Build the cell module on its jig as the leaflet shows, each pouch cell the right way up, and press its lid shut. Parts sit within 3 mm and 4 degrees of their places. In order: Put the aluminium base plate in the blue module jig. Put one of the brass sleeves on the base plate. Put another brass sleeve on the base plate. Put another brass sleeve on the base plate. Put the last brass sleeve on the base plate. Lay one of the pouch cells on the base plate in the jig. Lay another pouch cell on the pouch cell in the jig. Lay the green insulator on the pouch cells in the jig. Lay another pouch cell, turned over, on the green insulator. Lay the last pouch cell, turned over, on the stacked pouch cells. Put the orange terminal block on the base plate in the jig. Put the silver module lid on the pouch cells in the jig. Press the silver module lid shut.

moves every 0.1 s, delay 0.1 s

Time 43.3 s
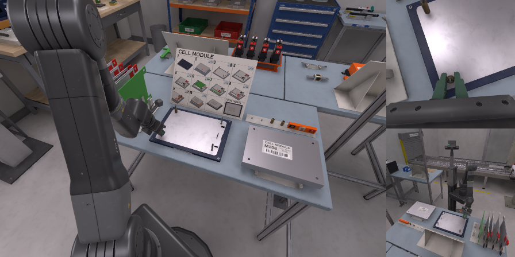C548 R462661388525591535582499443014e448527327 E450548

hold
hold
hold
R500499499500500500514
hold
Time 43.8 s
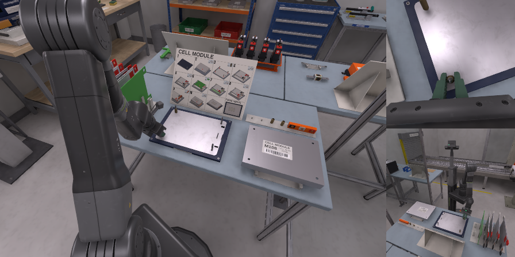C548 R462663388524591535582500443014e449528329 E450548

hold
hold
hold
hold
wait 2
R500489499
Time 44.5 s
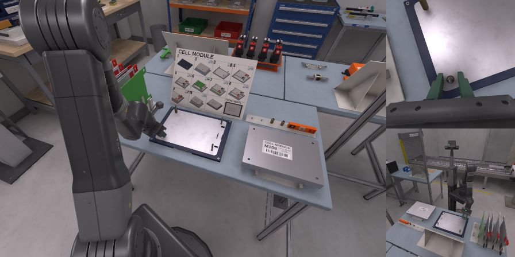C548 R462663388524591535582500443028e449528329 E450548

R500477499
R501467499500500499500
R506463500500501499500
R524469502499505499500
R545479505499509498500
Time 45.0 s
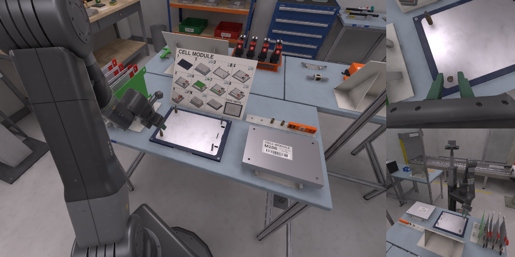C548 R465649388525590535582500442028e447521318 E450548

R557487508498510497500
R560491509498511497500
R560494509498511497500
R561496508498510497500
R561496508498510498500
